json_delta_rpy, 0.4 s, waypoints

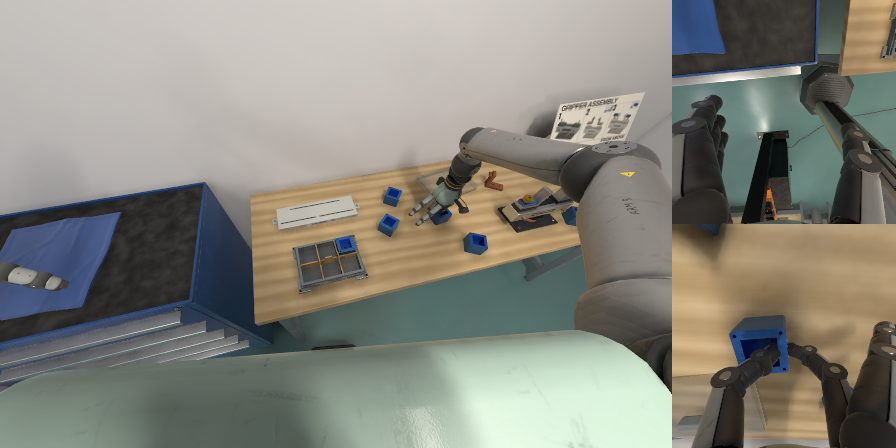R 612 -420 48, 0 0 -100, -29 96 0, 3, tips 0 -12 144, 23 96 135, 0 9 146, -23 97 133. L 267 473 407, 0 0 -100, 0 -100 0, 126, tips 0 76 145, 23 -74 147, 0 -74 147, -23 -74 147. Base. Camera 126 -5 723, 56 -4 -83, -7 -100 0

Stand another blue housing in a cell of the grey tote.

{"right": {"position": {"x": -3.8, "y": 4.0, "z": 27.6}, "rotation": {"roll": -0.5, "pitch": 0.1, "yaw": 1.2}, "grip": 0.00, "thumb": {"thumb_x": 0.0, "thumb_y": 30.3, "thumb_z": -19.5}, "index": {"index_x": 0.0, "index_y": -5.4, "index_z": 4.4}, "middle": {"middle_x": 0.0, "middle_y": -44.2, "middle_z": -36.5}, "ring": {"ring_x": 0.0, "ring_y": -10.4, "ring_z": 6.8}}, "left": {"position": {"x": -0.5, "y": 0.2, "z": 0.0}}, "base": {"forward": 0.0, "left": 0.1, "turn_left": 0.0}}
